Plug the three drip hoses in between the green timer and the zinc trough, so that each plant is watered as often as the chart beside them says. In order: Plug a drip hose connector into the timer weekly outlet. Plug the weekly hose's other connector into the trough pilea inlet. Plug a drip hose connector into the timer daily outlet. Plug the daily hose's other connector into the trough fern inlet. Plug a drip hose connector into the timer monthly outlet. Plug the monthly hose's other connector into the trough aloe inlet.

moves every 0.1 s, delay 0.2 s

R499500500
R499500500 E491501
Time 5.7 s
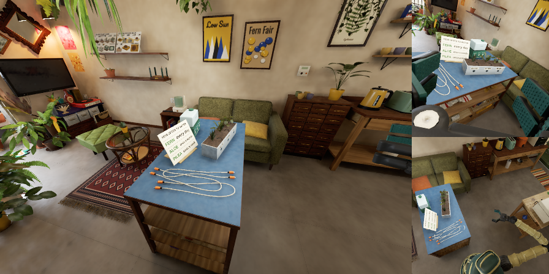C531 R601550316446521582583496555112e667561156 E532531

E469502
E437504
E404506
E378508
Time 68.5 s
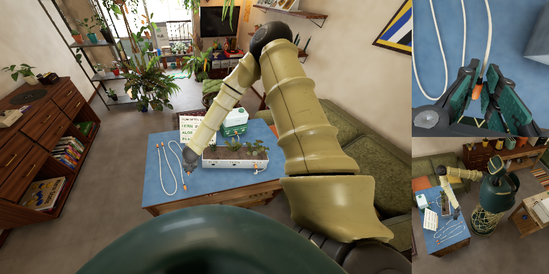C548 R473689352484596523599517500014e546536365 E489548

R502484524499518505500
R502484524498518505500
R502484524498518505500e522497498
R504485524498518505500e522499498
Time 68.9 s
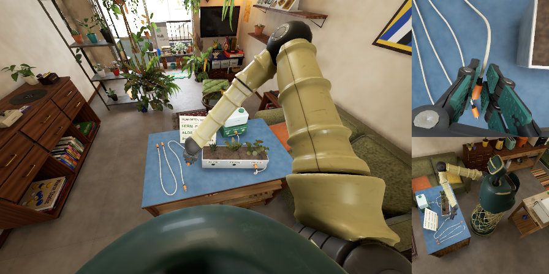C548 R474682363482594528593525473014e559536365 E489548

R506486524498518505500e520498497
R506486524498518504500e518497496
R506487523498518504500e519500497
R508488523498518505500
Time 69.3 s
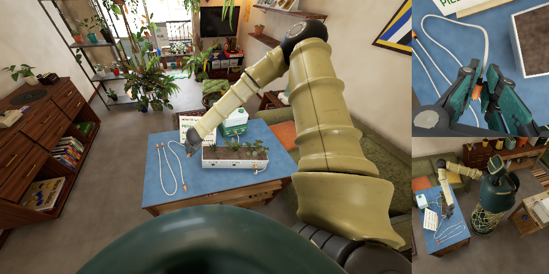C548 R476676374483594529580531448014e568535364 E489548

R510487523498518505500
R510488523499517505500
R510488523499517505500
R511489523498518505500
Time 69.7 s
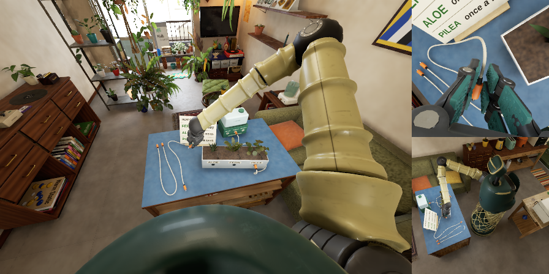C548 R480670384484594531560534427014e576534362 E489548

R512490523498518505500e518504497
R512491523499518505500e518506497
R513492523499518505500
R514492521498518505500
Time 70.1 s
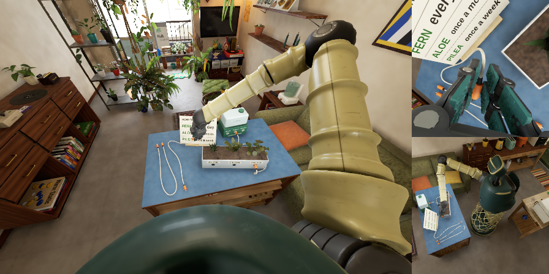C548 R485666393485594532538535414014e584535361 E489548

R515492521499518505500
R517493520499518505500
R519494519499518505500e519507496
R521493519499518505500
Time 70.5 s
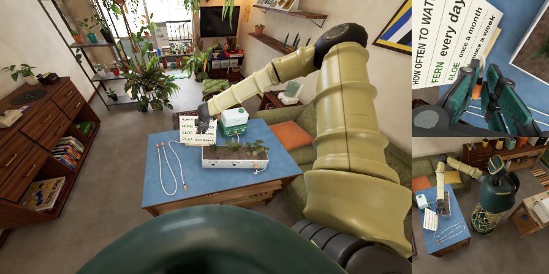C548 R492662404487593534507535406014e591536359 E489548

R521494517499518505500
R521495515499518505500
R522495514499518505500
R524496512499518505500e520506493
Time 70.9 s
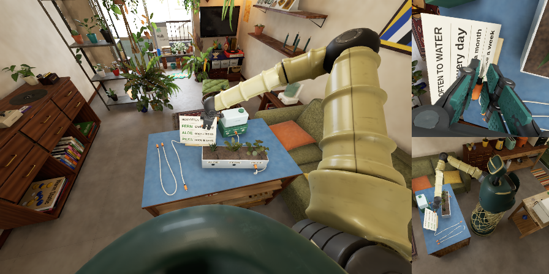C548 R501660412489593535478532408014e599538357 E488548

R526497511499518505500
R527498510499518505500
R527497509499518505500
R527497508499518505500e521506490
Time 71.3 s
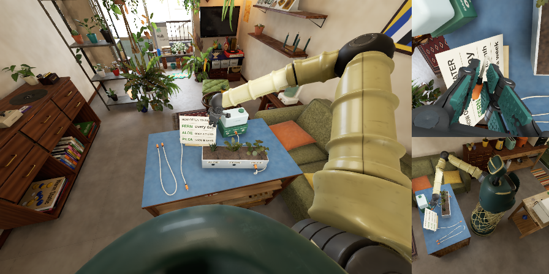C548 R512658418492593536450528418014e607540354 E489548

R528497508499518505500e521507490
R530499507496518504500e518506491
R529501507493517503500
R526504505491515503500
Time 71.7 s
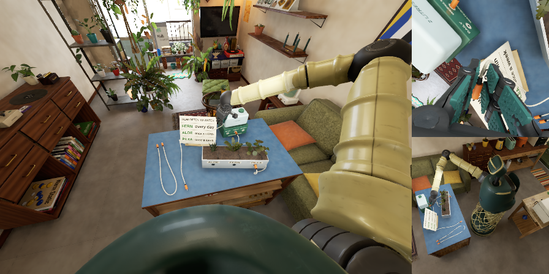C548 R525657422494593536428521434014e617543349 E489548

R524505503489515502500
R523509503488515502500
R522512503488514501500e505513501
R520517503490515501500
